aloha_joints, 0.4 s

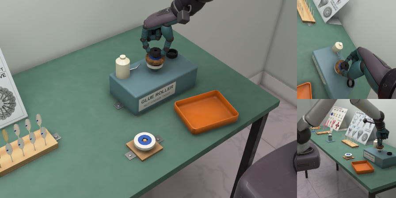R joints 34 44 45 93 -7 26 -42, 613 62 145, 0 0 -100, 75 66 0, 16, tips 15 25 124, 15 68 125, 6 45 63, -10 43 56, -22 42 51. Torso joints 630. Camera -166 581 791, 63 -41 -66, -51 -86 4
[0.600, 0.768, 0.787, 1.621, -0.120, 0.449, -0.729, 0.17, 0.015, 0.025, 0.124, 0.015, 0.068, 0.125, 0.006, 0.045, 0.063, -0.010, 0.043, 0.056, -0.022, 0.042, 0.051, 0.630]

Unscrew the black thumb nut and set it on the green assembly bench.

[0.670, 0.990, 0.989, 1.393, -0.197, 0.853, -1.179, 0.01, 0.014, 0.037, 0.121, 0.017, 0.054, 0.122, 0.007, 0.045, 0.063, -0.011, 0.044, 0.055, -0.021, 0.042, 0.051, 0.630]
